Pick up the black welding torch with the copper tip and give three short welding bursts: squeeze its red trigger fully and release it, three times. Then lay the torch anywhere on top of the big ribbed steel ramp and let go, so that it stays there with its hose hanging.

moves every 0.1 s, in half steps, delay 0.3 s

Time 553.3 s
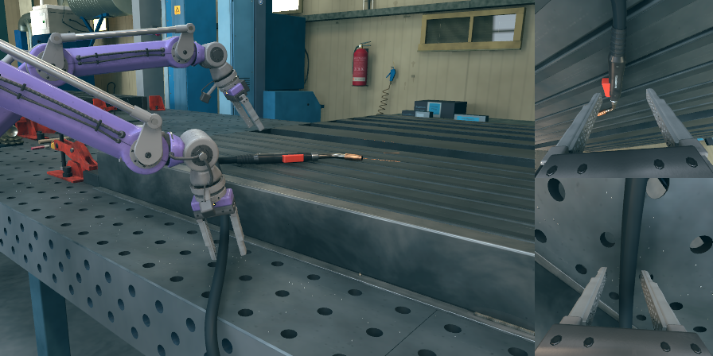C512 R478593486522595521403521509053e377494438 L492539601550583524458500591071e371495535

hold
hold
hold
hold
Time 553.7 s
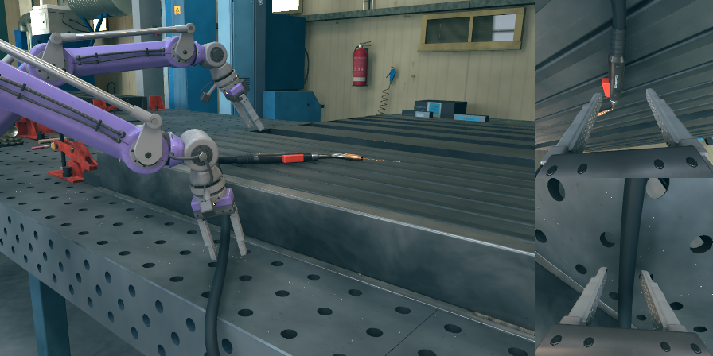C512 R478593486522595521403521509053e377494438 L492539601550583524458500591071e371495535

hold
hold
hold
hold
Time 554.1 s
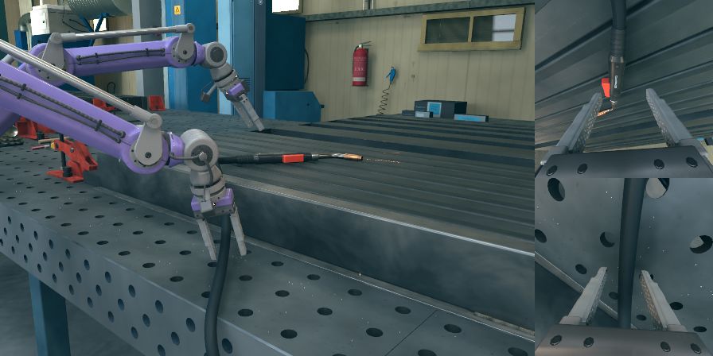C512 R478593486522595521403521509053e377494438 L492539601550583524458500591071e371495535

hold
hold
hold
hold
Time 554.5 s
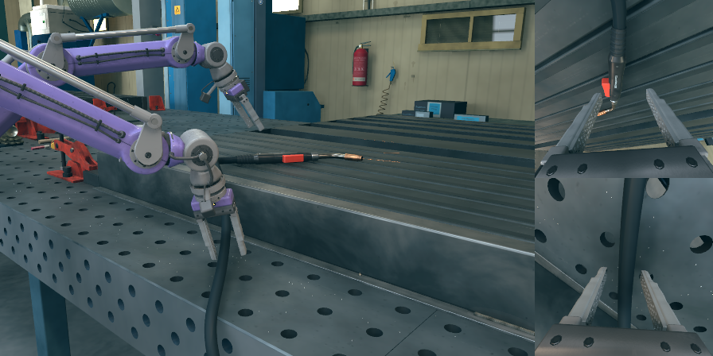C512 R478593486522595521403521509053e377494438 L492539601550583524458500591071e371495535

hold
hold
hold
hold
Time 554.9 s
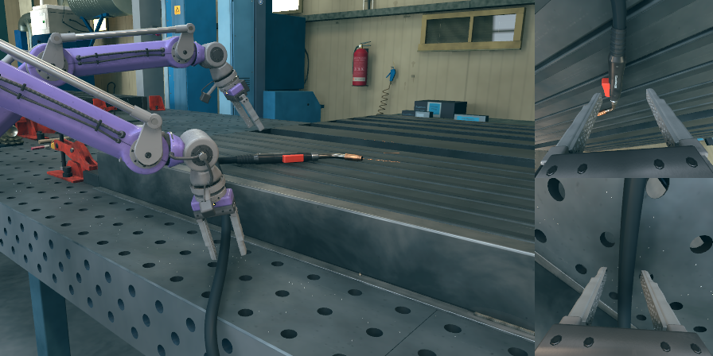C512 R478593486522595521403521509053e377494438 L492539601550583524458500591071e371495535

hold
hold
hold
hold
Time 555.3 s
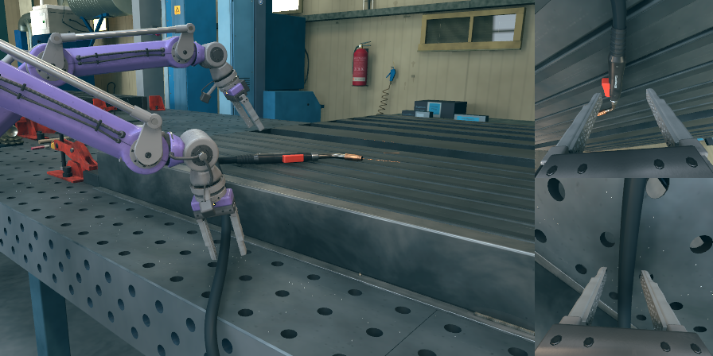C512 R478593486522595521403521509053e377494438 L492539601550583524458500591071e371495535

hold
hold
hold
hold
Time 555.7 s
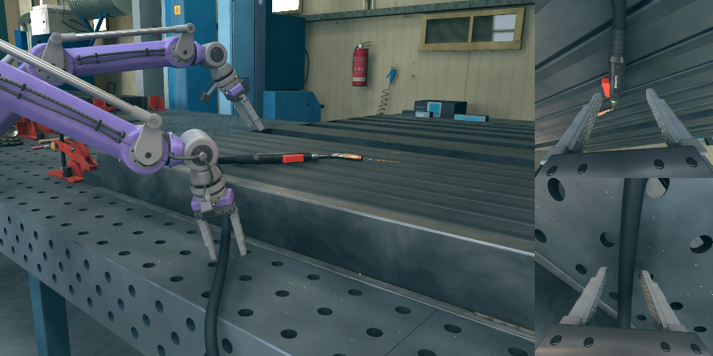C512 R478593486522595521403521509053e377494438 L492539601550583524458500591071e371495535

hold
hold
hold
hold
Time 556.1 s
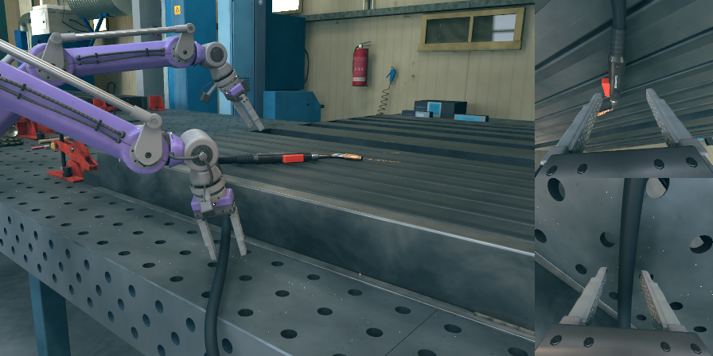C512 R478593486522595521403521509053e377494438 L492539601550583524458500591071e371495535

hold
R493476494500500500506 L482492489500500500505
R487450488500500500514 L462482478
R480430482 L440468468
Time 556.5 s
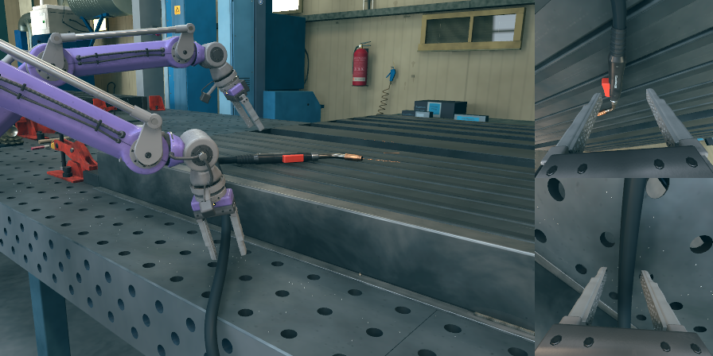C512 R478593486522595521403521509053e377494438 L492539601550583524458500591071e371495535

R477422477500500500512 L427462462500500500503
R471412468 L424462459
R463408459500500500505 L428466458
R457412458 L443472466
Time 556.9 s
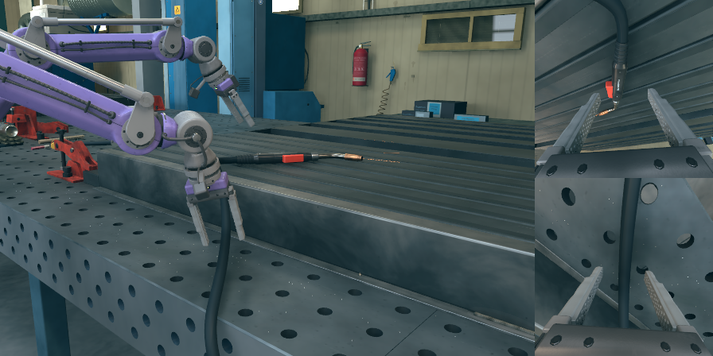C512 R475582483522595521403521509072e373489435 L483535596551583524458500591079e364486530

R457420460 L460480479
R467438469 L482490491
R479456478
R490478489 L502500501
